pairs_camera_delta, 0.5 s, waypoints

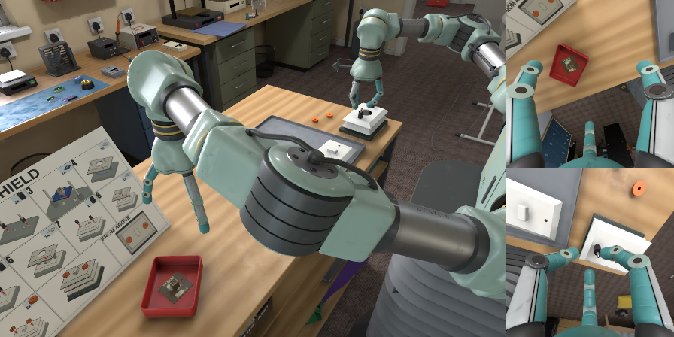R 355 -217 1086, 5 78 63, 75 -44 49, 37, tips 0 -27 146, 23 14 147, -23 13 146. L -122 56 634, 5 78 62, 54 -54 64, 142, tips 0 82 147, 71 -41 147, -71 -41 147. Base. Camera 655, -5 -78 -62

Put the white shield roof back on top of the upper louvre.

R: position x=-60 y=+61 z=-32 rotation rx=+1.8 ry=+35.2 rz=+28.3 grip=+2 thumb thumb_x=+0 thumb_y=-1 thumb_z=+0 index index_x=+0 index_y=+0 index_z=+0 middle middle_x=-1 middle_y=+1 middle_z=+1 | L: position x=+0 y=+0 z=+0 rotation rx=+0.1 ry=+0.0 rz=-0.1 | base forward=+0 left=+0 turn_left=+0.0
